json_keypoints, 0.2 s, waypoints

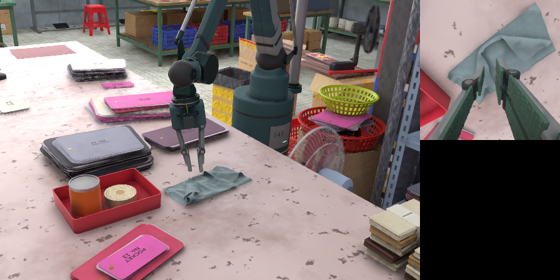R 410 -655 836, 12 9 -99, 48 87 14, 24. Camera 1522 -1387 1515, -74 53 -41, 57 82 3
{"arm": {"points": [395.1, -666.5, 954.3, 399.4, -674.3, 832.6, 420.5, -636.2, 838.9]}}

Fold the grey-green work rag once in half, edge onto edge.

{"arm": {"points": [431.6, -666.1, 950.6, 430.0, -683.5, 829.8, 442.0, -641.1, 831.6]}}
